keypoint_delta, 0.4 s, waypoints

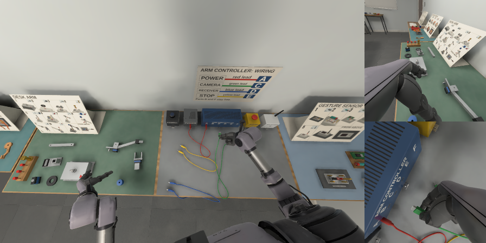R 263 789 257, -79 56 22, 58 82 -1, 2, tips 14 38 124, 21 57 126, 5 55 125, -12 43 56, -28 40 50. L -416 663 23, 11 79 60, 99 -15 2, 96, tips 15 12 123, 26 -105 124, 5 -106 125, -16 -106 122, -40 -102 103. Base. Head -18 65. Camera 1656, 0 91 42, 100 0 0

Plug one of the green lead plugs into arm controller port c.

R510518517488482486479477486t505531485i499481492m500485492r500500500l500500500 L500500500t500500500 B500500500
